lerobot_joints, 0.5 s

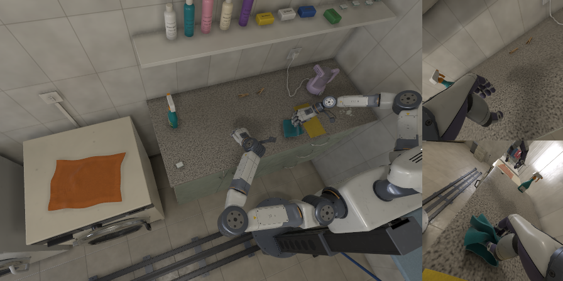R joints 106 36 -133 94 -32 31 111, 534 -105 57, 0 4 -100, 10 99 4, 6, tips 16 39 122, 21 61 126, 4 59 126, -13 55 122, -27 55 109. L joints 113 81 -116 126 60 -53 58, 500 313 162, 8 -11 -99, -100 0 -9, 47, tips 15 -15 125, 21 -78 125, 4 -78 125, -13 -78 122, -28 -80 109. Torso joints 753. Base. Camera 123 729 1196, 37 -23 -90, -34 -94 10
{"right_j1.pos": 106.0, "right_j2.pos": 35.6, "right_j3.pos": -132.7, "right_j4.pos": 94.0, "right_j5.pos": -32.0, "right_j6.pos": 30.8, "right_j7.pos": 111.3, "right_grip.pos": 6, "right_thumb_x.pos": 16.5, "right_thumb_y.pos": 38.8, "right_thumb_z.pos": 122.4, "right_index_x.pos": 21.4, "right_index_y.pos": 60.6, "right_index_z.pos": 126.0, "right_middle_x.pos": 4.3, "right_middle_y.pos": 59.3, "right_middle_z.pos": 125.7, "right_ring_x.pos": -12.9, "right_ring_y.pos": 55.5, "right_ring_z.pos": 122.4, "right_little_x.pos": -27.5, "right_little_y.pos": 55.5, "right_little_z.pos": 109.2, "left_j1.pos": 112.7, "left_j2.pos": 81.1, "left_j3.pos": -116.1, "left_j4.pos": 126.3, "left_j5.pos": 60.2, "left_j6.pos": -53.1, "left_j7.pos": 57.7, "left_grip.pos": 49, "left_thumb_x.pos": 15.2, "left_thumb_y.pos": -15.4, "left_thumb_z.pos": 124.7, "left_index_x.pos": 20.8, "left_index_y.pos": -78.0, "left_index_z.pos": 125.2, "left_middle_x.pos": 4.3, "left_middle_y.pos": -77.7, "left_middle_z.pos": 125.1, "left_ring_x.pos": -12.6, "left_ring_y.pos": -78.0, "left_ring_z.pos": 121.8, "left_little_x.pos": -27.8, "left_little_y.pos": -80.1, "left_little_z.pos": 109.2, "t1.pos": 752.5, "forward.pos": 0.0, "left.pos": 0.0, "turn_left.pos": 0.0}

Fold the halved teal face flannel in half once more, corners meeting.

{"right_j1.pos": 106.6, "right_j2.pos": 32.6, "right_j3.pos": -135.3, "right_j4.pos": 93.6, "right_j5.pos": -40.0, "right_j6.pos": 29.9, "right_j7.pos": 121.4, "right_grip.pos": 33, "right_thumb_x.pos": 15.0, "right_thumb_y.pos": 22.2, "right_thumb_z.pos": 124.4, "right_index_x.pos": 21.2, "right_index_y.pos": 68.4, "right_index_z.pos": 125.4, "right_middle_x.pos": 4.1, "right_middle_y.pos": 68.2, "right_middle_z.pos": 125.2, "right_ring_x.pos": -12.3, "right_ring_y.pos": 68.5, "right_ring_z.pos": 121.4, "right_little_x.pos": -27.8, "right_little_y.pos": 70.3, "right_little_z.pos": 109.3, "left_j1.pos": 112.6, "left_j2.pos": 81.1, "left_j3.pos": -116.2, "left_j4.pos": 126.4, "left_j5.pos": 60.0, "left_j6.pos": -53.0, "left_j7.pos": 57.8, "left_grip.pos": 50, "left_thumb_x.pos": 15.2, "left_thumb_y.pos": -15.5, "left_thumb_z.pos": 124.7, "left_index_x.pos": 20.9, "left_index_y.pos": -77.8, "left_index_z.pos": 125.1, "left_middle_x.pos": 4.3, "left_middle_y.pos": -77.9, "left_middle_z.pos": 125.1, "left_ring_x.pos": -12.6, "left_ring_y.pos": -78.1, "left_ring_z.pos": 121.8, "left_little_x.pos": -28.0, "left_little_y.pos": -80.3, "left_little_z.pos": 109.4, "t1.pos": 753.5, "forward.pos": 0.0, "left.pos": 0.0, "turn_left.pos": 0.0}
